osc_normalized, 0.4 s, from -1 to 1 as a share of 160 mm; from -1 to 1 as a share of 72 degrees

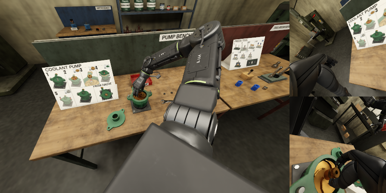R 386 -424 133, 13 -1 -99, 9 100 0, 38, tips 12 14 105, 20 64 105, 5 65 105, -8 34 55, -18 33 50. L 559 102 305, 0 0 -100, -100 0 0, 81, tips 13 10 103, 18 -89 104, 3 -90 105, -11 -90 102, -24 -88 86. Base. Head -56 48. Camera 98 -67 599, 38 -56 -74, -83 -56 0

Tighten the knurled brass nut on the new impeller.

[0.000, -0.001, -0.001, 0.004, -0.022, 0.185, 0.24, 0.008, 0.038, -0.001, 0.000, -0.029, -0.001, 0.000, -0.025, 0.000, 0.000, 0.000, 0.000, 0.000, 0.000, 0.000, 0.002, -0.001, -0.001, 0.000, 0.000, 0.000, -1.00, 0.000, 0.000, 0.000, 0.000, 0.000, 0.000, 0.000, 0.000, 0.000, 0.000, 0.000, 0.000, 0.000, 0.000, 0.000, 0.000, 0.000, 0.000, 0.000, 0.000]
